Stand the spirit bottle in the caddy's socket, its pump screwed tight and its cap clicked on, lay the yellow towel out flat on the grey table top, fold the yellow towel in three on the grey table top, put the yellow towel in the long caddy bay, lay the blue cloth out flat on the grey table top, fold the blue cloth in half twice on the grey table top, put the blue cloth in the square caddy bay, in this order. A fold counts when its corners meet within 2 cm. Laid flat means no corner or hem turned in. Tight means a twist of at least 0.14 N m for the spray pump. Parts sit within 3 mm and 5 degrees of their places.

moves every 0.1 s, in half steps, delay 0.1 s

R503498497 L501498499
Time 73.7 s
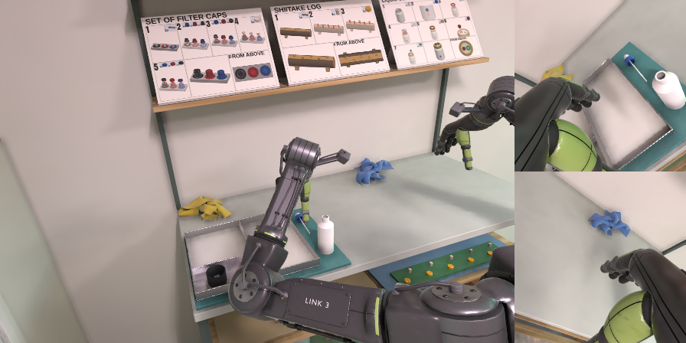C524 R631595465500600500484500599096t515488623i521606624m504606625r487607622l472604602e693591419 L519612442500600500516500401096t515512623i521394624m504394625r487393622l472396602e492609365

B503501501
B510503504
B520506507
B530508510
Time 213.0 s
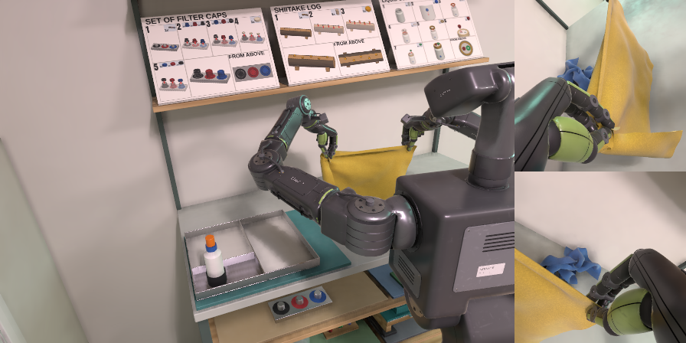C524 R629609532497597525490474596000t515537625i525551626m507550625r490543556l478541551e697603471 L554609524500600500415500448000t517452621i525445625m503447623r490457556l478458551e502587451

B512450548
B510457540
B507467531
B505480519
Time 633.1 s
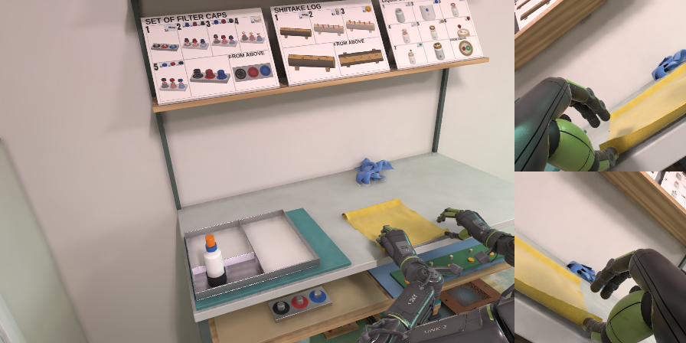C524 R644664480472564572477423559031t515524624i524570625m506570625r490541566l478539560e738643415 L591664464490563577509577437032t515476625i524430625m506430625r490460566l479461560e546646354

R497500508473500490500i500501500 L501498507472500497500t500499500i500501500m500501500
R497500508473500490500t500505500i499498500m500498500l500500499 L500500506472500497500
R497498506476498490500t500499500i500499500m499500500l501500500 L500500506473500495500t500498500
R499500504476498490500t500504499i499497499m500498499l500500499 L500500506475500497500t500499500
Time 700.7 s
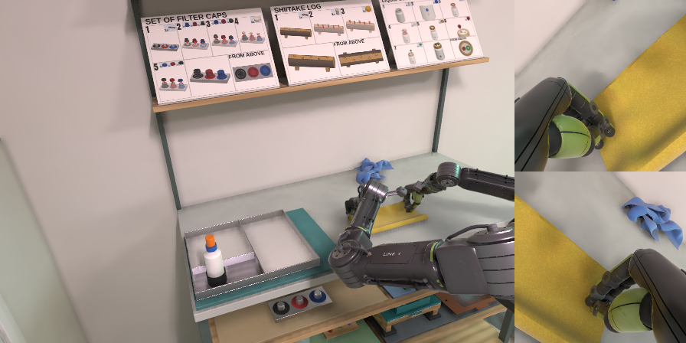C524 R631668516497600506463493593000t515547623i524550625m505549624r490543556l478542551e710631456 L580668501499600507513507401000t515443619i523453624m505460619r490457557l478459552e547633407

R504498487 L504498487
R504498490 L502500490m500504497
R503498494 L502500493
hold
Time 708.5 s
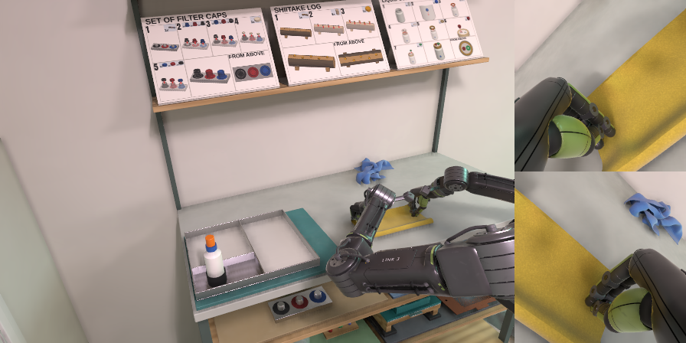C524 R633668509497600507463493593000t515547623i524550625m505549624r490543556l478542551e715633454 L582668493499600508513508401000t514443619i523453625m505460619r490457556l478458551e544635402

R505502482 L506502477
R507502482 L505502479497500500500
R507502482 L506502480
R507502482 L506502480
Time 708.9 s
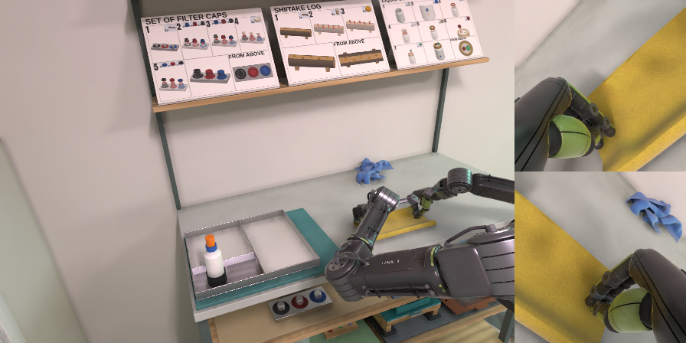C524 R634668506497600507463493593000t515547623i524550625m505549624r490543556l478542551e716634453 L584668489499600507513507401000t514443619i523453625m505460619r490457556l478458551e543636400

R506502483 L507502479
R505502482 L507502479
R505502482 L506502480
R507502482 L506502480
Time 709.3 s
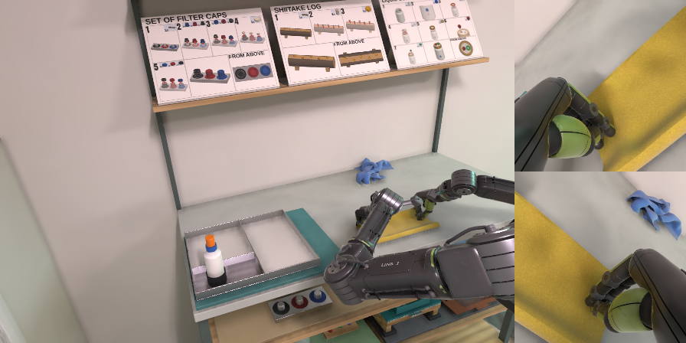C524 R635668502497600507463493593000t515547623i524550625m505549624r490543556l478542551e718635452 L585668486499600507513507401000t514443619i523453625m505460619r490457556l478458551e542637398

R507502482 L506500480
R506502486 L503502483
R503502489 L503502489
hold
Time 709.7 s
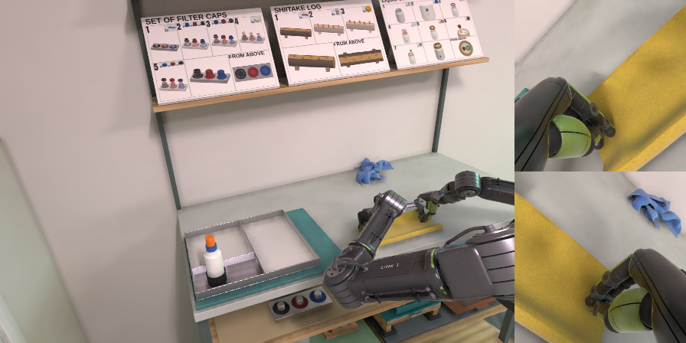C524 R636668499497600507463493593000t515547623i524550625m505549624r490543556l478542551e720635451 L586668482499600507513507401000t514443619i523453625m505460619r490457556l478458551e541638396

L501502496
hold
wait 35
R503500494 L503500494
R503500492 L503500492
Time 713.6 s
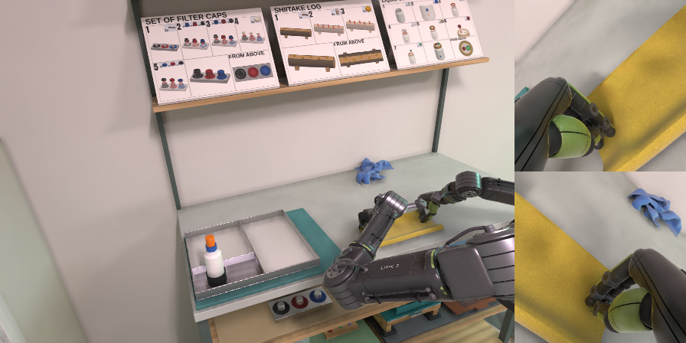C524 R636668499497600507463493593000t515547623i524550625m505549624r490543556l478542551e720635451 L586668482499600507513507401000t514443619i523453625m505460619r490457556l478458551e541638396

R503500489 L503500486
R504500487 L504500485
R506500486 L504500485
R506500486 L503500486
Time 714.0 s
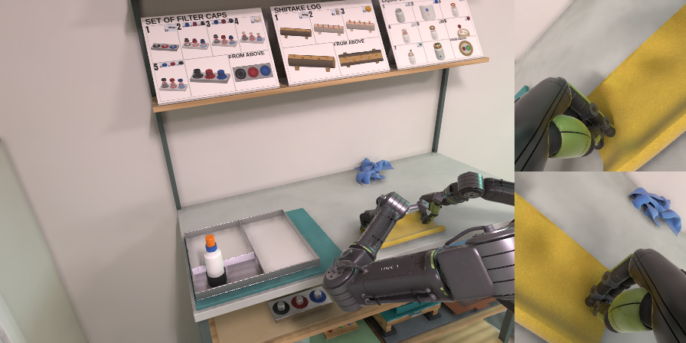C524 R637668496497600506463493593000t515547623i524550625m505549624r490543556l478542551e721636451 L587668479499600507513507401000t514443619i523453625m505460619r490457556l478458551e541638395

R506500489 L503500486
R506500489 L503500486
R504500487i495485493 L503500486
R504500487 L503500483
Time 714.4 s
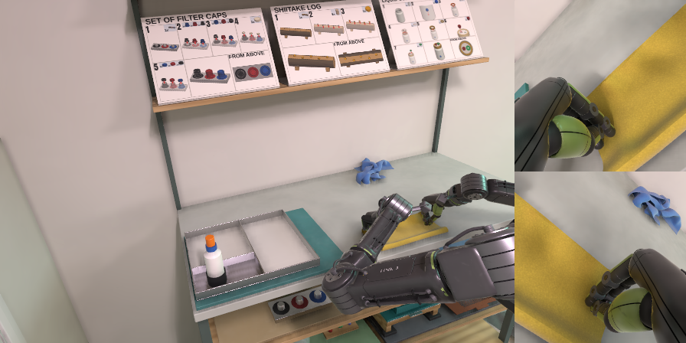C524 R638668494497600507463493593000t515547623i524549625m505549624r490543556l478542551e722636450 L588668477499600507513507401000t514443619i523453625m505460619r490457556l478458551e540638394

R506500486t504527485 L503500483
R506500486t504527485 L503500486
R506500489 L503500486
R506500489 L503500486
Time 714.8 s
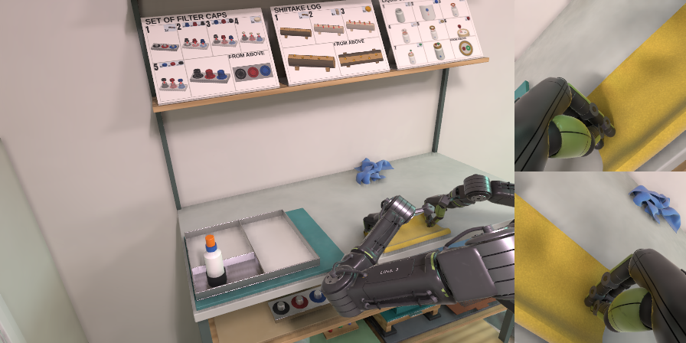C524 R639668492497600507463493593000t515548622i525549625m505549624r490543556l478542551e723636449 L588668474499600507513507401000t514443619i523453625m505460619r490457556l478458551e539639392

R506500486 L503500486
R506500489 L503500486
R506500492 L502500487
R503500494
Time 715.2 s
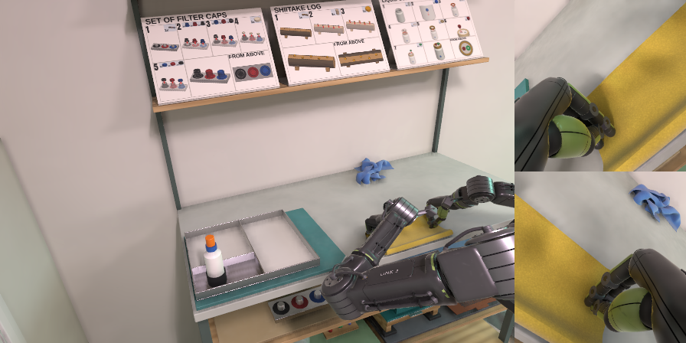C524 R640668489497600506463493593000t515548622i525549625m505549624r490543556l478542551e725637449 L589668471499600507513507401000t514443619i523453625m505460619r490457556l478458551e539639391

R501500496
L500500497
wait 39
R501496499501500499500 L499496499501498501500
R501490499 L499490499
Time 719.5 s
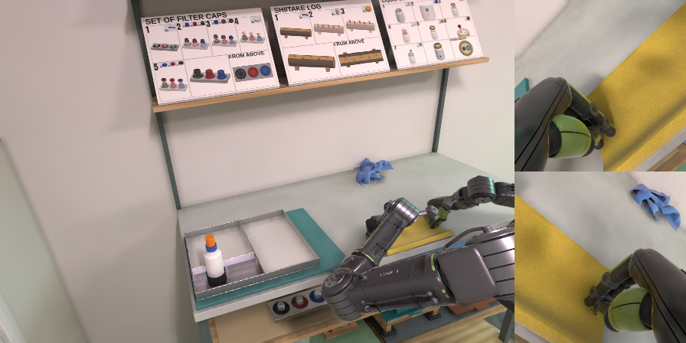C524 R640668489497600506463493593000t515548622i525549625m505549624r490543556l478542551e725637448 L589668471499600507513507401000t514443619i523453625m505460619r490457556l478458551e539640390

R500482500503502500500 L500482500503500500500
R499476501i494486493 L500476503t504483490
R499474504504500501500t503518491i496491495m500492495r500499502l500499501 L496476504504500501500t503491494i497509495m500499500r500501502l500501501
R500476508507500502500t501501499i497500499m500501499r500498506l500499503 L494478508507500502500t502507502i500499500m501491504r500504504l501502505
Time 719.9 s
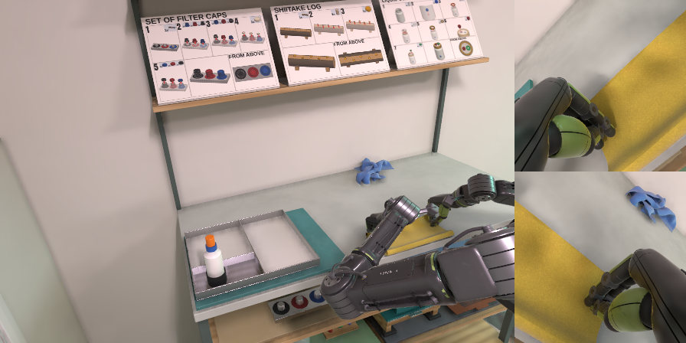C524 R640665489497600508464492593000t515549622i525548625m505549624r490543556l478542551e724636449 L589666471499600508513508401000t514443619i523453625m505460619r490457556l478458551e538639391

R501484513t499488502i499509501m500509501l501497506 L491484514t501520505i501493500m500485505r500502508l501502507
R500494517504500501500t499486502i500509501m500508501l501498507 L491494520504500501500t500522506i502488502m501484506r500501507l501501506
R498504516504498501500i500506500r500500502 L491504517506500500500t500521506i501490501m501483507
R500512514504500501500i499503500r500500502 L491512511i502490502r500500502l500500502
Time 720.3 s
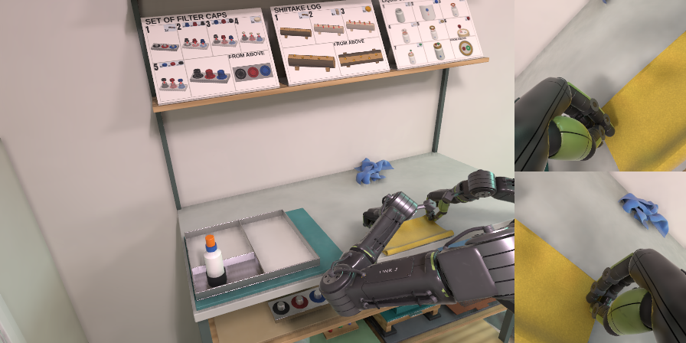C524 R640662492496599511464488593000t515541623i524556625m506556625r490541562l479539557e724635450 L587663474498599512513512402000t515444617i523452623m505458617r490460564l479461557e538638392

R503516506m500501500r500500502 L494516506503500500500
R503516500r500500502 L499518499r500500501
R503516497r500500502 L501514496
R501514496r500500502 L501510496
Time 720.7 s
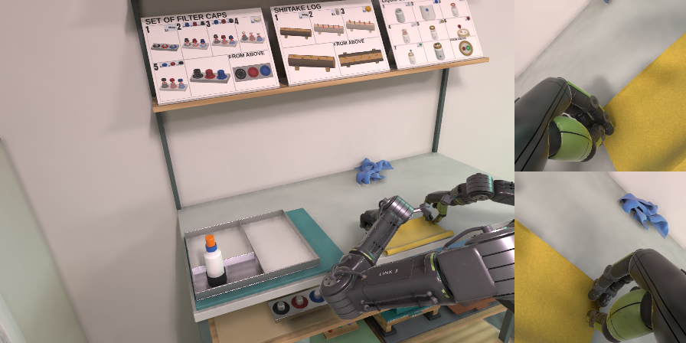C524 R640666494496599513464486592008t515535624i523558625m506558625r490541564l479539559e725636449 L586666476498599514513514402000t516444617i523451622m505457617r490460566l479461559e538639390

hold
R501502499
hold
hold
Rt500499501
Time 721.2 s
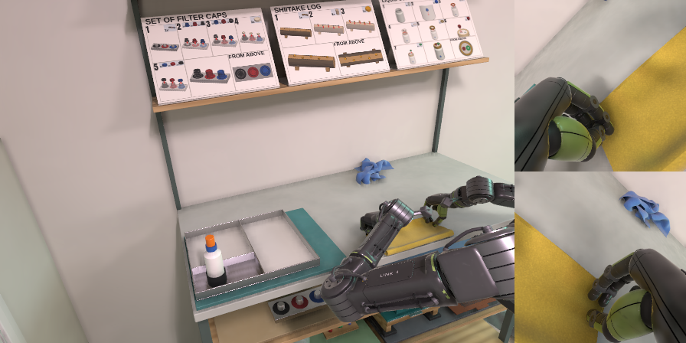C524 R640667494496599513464486592008t515536624i523558625m506558625r490541566l479539559e725637448 L586668476498599514513514402000t516444617i523451622m505457617r490460566l479461559e538640390

hold
hold
L500498500
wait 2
L501498499
hold
R501496496 L501492499
R501484496 L501482499
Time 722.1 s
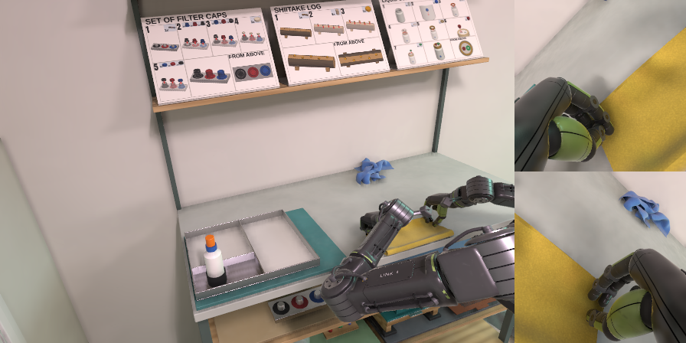C524 R640667494496599513464486592008t515536624i523558625m506558625r490541566l479539559e725637448 L586668476498599514513514402000t516444617i523451622m505457617r490460566l479461559e538640390

R501472496 L503472497
R500462494 L506464494
R500460489 L507462490
R500462483e500484511 L507464485
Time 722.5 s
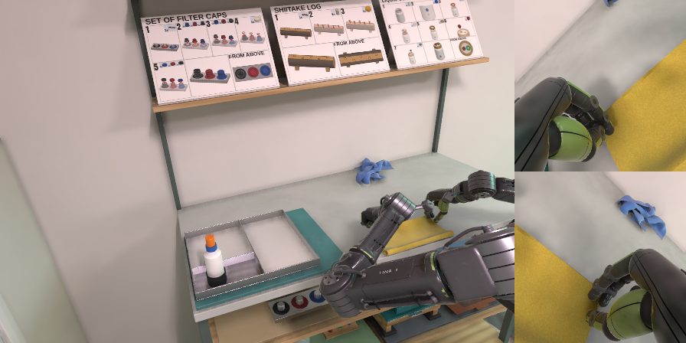C524 R640662493496599513464486592008t515535625i523558625m506558625r490541566l479539559e725636449 L586662475498599514513514402000t516444617i523451622m505457617r490460566l479461559e538638391

R500468477 L509468483
R500474477 L510474482
R499484482 L509484486
L504492493
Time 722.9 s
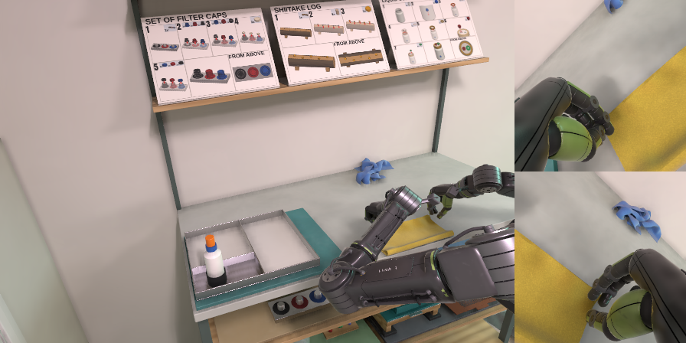C524 R640656489496599513464486592008t515535625i523558625m506558625r490541566l479539559e725633451 L588656472498599514513514402000t516444617i523451622m505457617r490460566l479461559e538637393

hold
R501498499
hold
hold
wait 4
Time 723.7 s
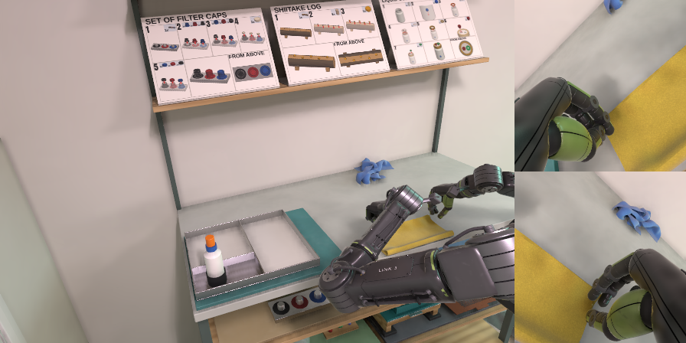C524 R640655489496599513464486592008t515535625i523558625m506558625r490541566l479539559e725633451 L589656472498599514513514402000t516444617i523451622m505457617r490460566l479461559e538637393

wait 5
R500506500496500499500t500496499i500504500m500504500 L500508500497500500500t499525507i501486503m501483507e499494504
R499516501493500498500t500495499i500506500m500506500 L500518503492500500500i500487503m501480508
R497526503492500497500t500490500i500510500m500511500 L499524504489500500500t500530507i501483503m501474508
R497532503489500494500i500508500 L501528504487500498500t500531508i502482504
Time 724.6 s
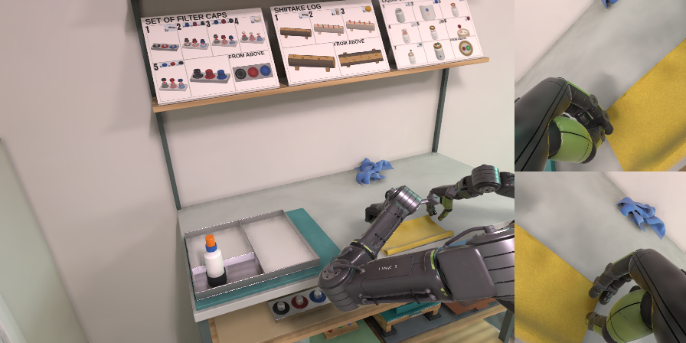C524 R640658489497599510464490593017t515531624i523563625m506563625r490541566l479539559e724634451 L588658472498600510513510401000t515444616i523450621m505457616r490460566l479461559e538636394

R500534500490500496500 L500532503490500498500t500532509m501475510
R500532497493500498500 L500534500i502482505m501478510
R501528496 L501530499497500500500
R500520497499500499500 L501522499497500500500
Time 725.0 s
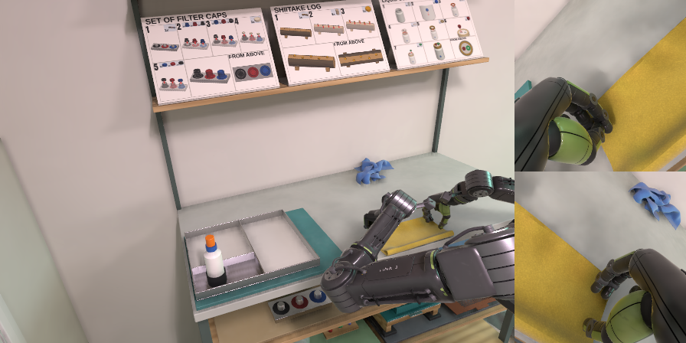C524 R640666489499600503464497593030t515524625i523570625m506570625r490541566l479539559e723636450 L588666473499600504513504401000t515445615i523448621m505455614r490460566l479461559e539638394

R501510499 L501510499i499490501m501481507
hold
Lt500505501
Lt500505501
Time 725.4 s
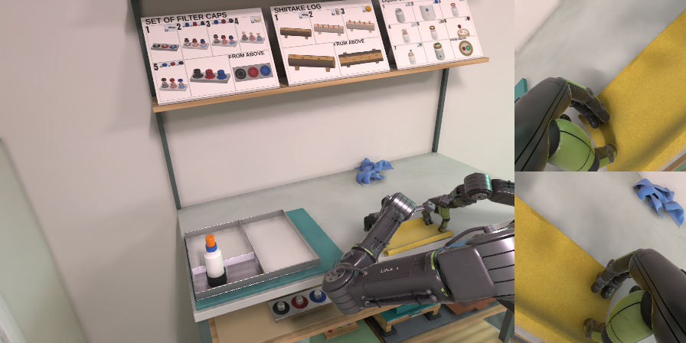C524 R640668489500600503464498593031t515524625i523570625m506570625r490541566l479539559e723637450 L589668473499600503513503401028t515473624i523430625m506431625r490460566l479461559e540639394

Rt501500500 Lt500506500
hold
Lt499505500
R501500499t501499500
Lt500497500i500501500m500501500
Lt501491499i500503500m500504499r500500497l500500498
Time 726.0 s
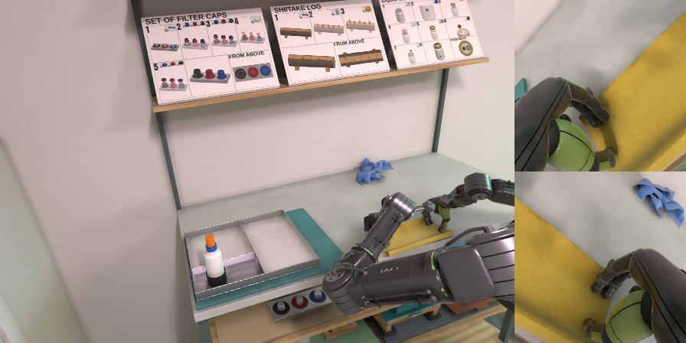C524 R640668489500600502464498593031t515524624i523570625m506570625r490541566l479539559e723637450 L589668473499600503513503401031t515476624i523430625m506430625r490460566l479461559e540639394

Lt501486497i500506499m500506498
Lt501489498m500505499r500500497l501500497
Lt500496500r500500497
Lt499502501i500500501m500500501r500500497l501499498
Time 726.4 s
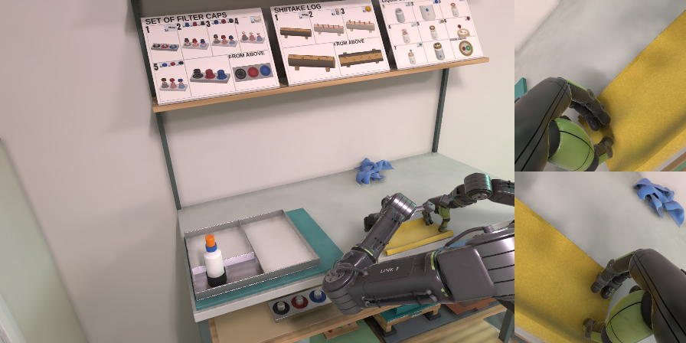C524 R640668489500600502464498593031t515524624i523570625m506570625r490541566l479539559e723637450 L588668473499600502513503401014t516464622i523436624m506436623r490460563l479461557e540639394

Lt499505502i500499501r500500497l500500498
R501500496 L500498494m500500501r500499498l500499498
R502500493 L502500493r500499500
R503500489t500499500 L504502487r500499501l500500501
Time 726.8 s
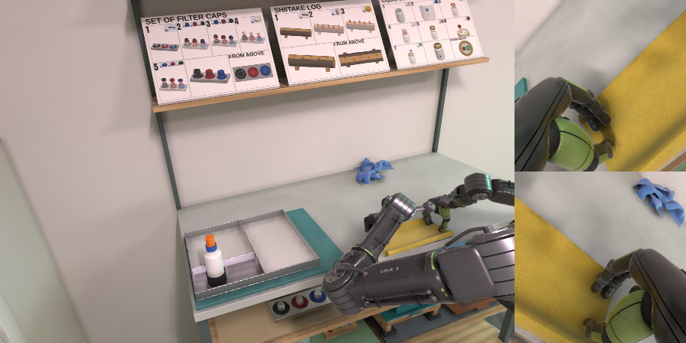C524 R640668489500600503464498593030t515524624i523570625m506570625r490541566l479539559e723637450 L588668473499600503513503401017t516467623i523435625m506435625r490459560l479460554e540639393

R504500485 L506500483r500500502l500501502
R506500480m500499500 L506500480t500503501r500500503l500501503
R506500480 L506502480
R506500483 L506502480r500500502l500500502
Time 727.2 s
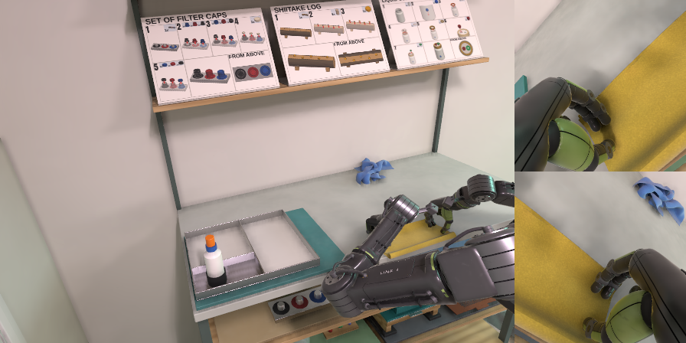C524 R641668486500600502464498593030t515525624i523570625m506570625r490541566l479539559e724637449 L589668470499600503513503401017t516467624i523435625m506436625r490459562l479461556e539639392

R506500483t500497500 L506502480
R504500485t500497501m500500501 L506502483
R504500487 L506502486r500500501
R503502492
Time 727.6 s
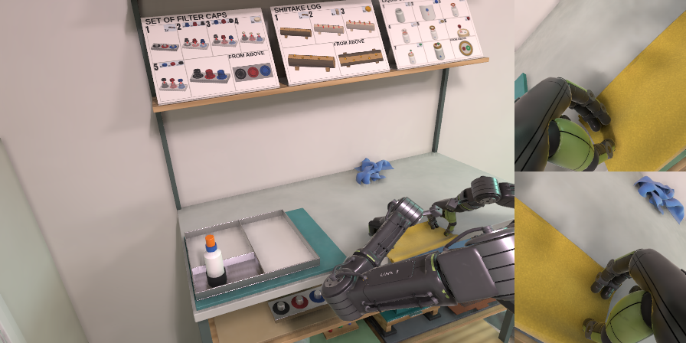C524 R642668483500600503464498593031t515524624i523570625m506570626r490541566l479539559e725638448 L590668466499600503513503401017t516467624i523435625m506436625r490459564l479461558e539640391

Ll500500501
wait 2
R500490497501498501500m500499499 L501490496501500499500
R500478494504498504500 L500476494504500499500
R500468494511500506500 L502468493511500500500
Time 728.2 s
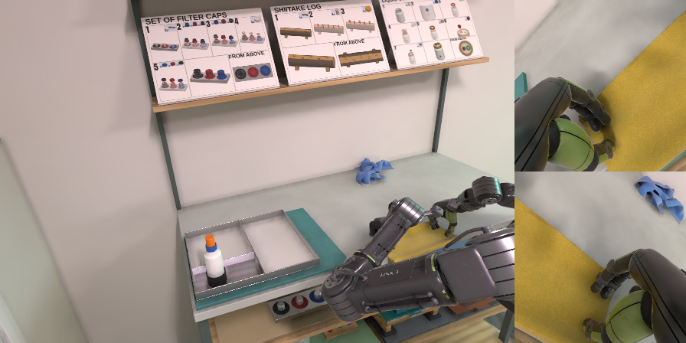C524 R642667482500600503464498593031t515523625i523570625m506570626r490541566l479539559e725638448 L591667466499600503513503401018t516468624i523435625m506436625r490459565l479461559e539640390

R502468490518500507500t500501499m500501500 L503468492518500502500t500507500i500495500m500494500r500501501l500500501
R500498497500500500500 L500498497500500500500
R500512503 L499512501r500500501
hold
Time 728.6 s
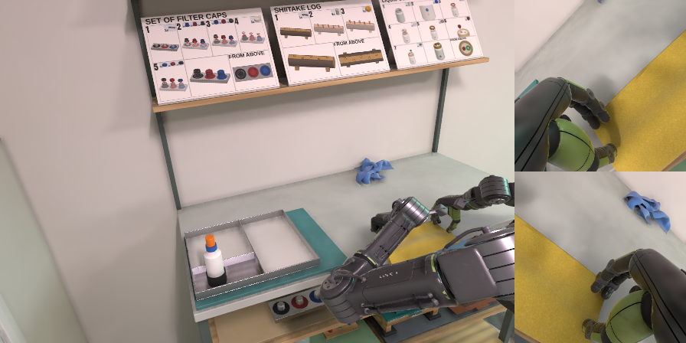C524 R642663481497600508463491593031t515523624i523570625m506570625r490541566l479539559e727638447 L591663465499600509513509401028t515474624i523431625m506431625r490460565l478461559e538639389

hold
hold
hold
hold
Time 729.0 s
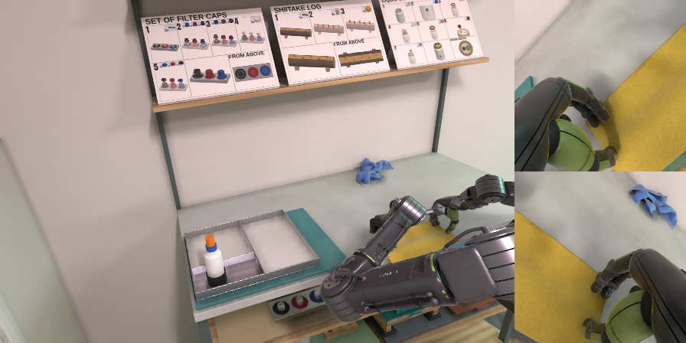C524 R642664482498600506463494593031t515523624i523570625m506570625r490541566l479539559e726638448 L591664465499600506513506401031t515476624i523430625m506430625r490460566l478461560e538640390

hold
R500504500499500499500 L500504500497500500500
R500510500496500499500 L500508503
R500512500496500499500 L501512504496500499500
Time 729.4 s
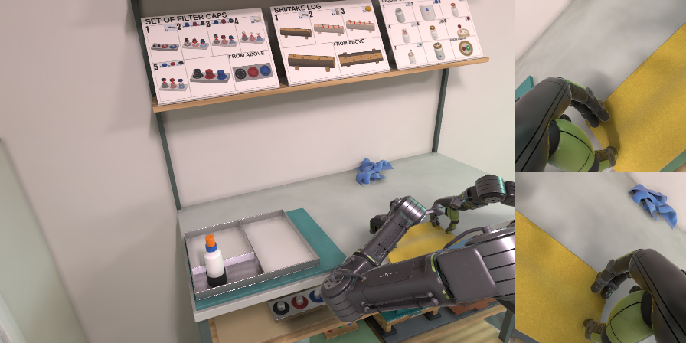C524 R642665482498600506464494593031t515523624i523570625m506570625r490541566l479539559e726638448 L591665465499600506513506401031t515476624i523430625m506430625r490460566l478461560e538640390

R501510499496500499500 L500512503494502500500
L499508501
L500500500500500500500
Rt500502500i500499500m500499500
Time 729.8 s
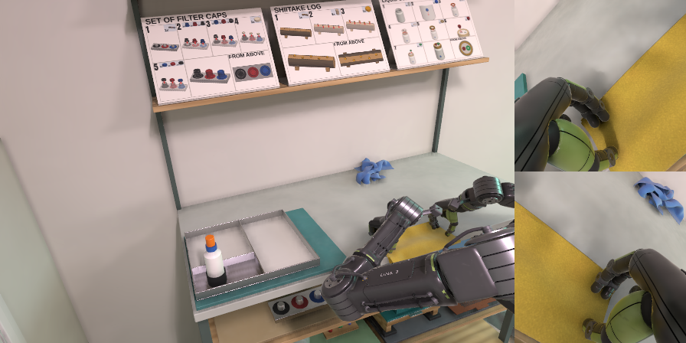C524 R642667482499600503463497593031t515523624i523570625m506570625r490541566l479539559e726638447 L590667466499600502513502401031t515476624i523430625m506430625r490460566l478461560e539640390

Rt500507499i500497499m500497499r500500498l500501499 Lm500500501
Rt501510498i500495499m500495499r500500497l501500497
Rl501500497
Rt499494501i500503501m500503501r500500502l500500502
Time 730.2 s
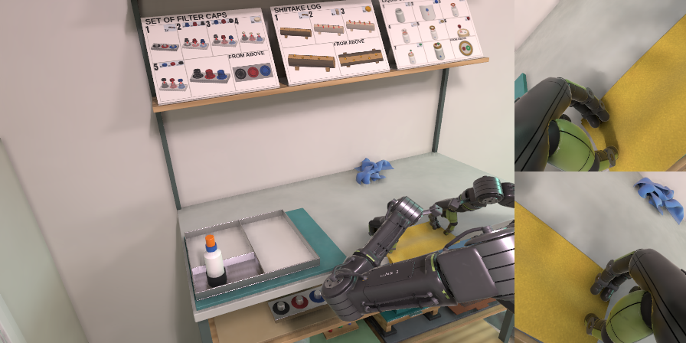C524 R642667482499600503463497593020t516531623i523566624m506566624r490541564l479539557e726638447 L590667466500600503513503401031t515476624i523430625m506430625r490460566l478461560e539640390

R500500500t499492502r500500502l500500502 L500500497
R501498499r500500502 L501498499
Rl500500501
hold
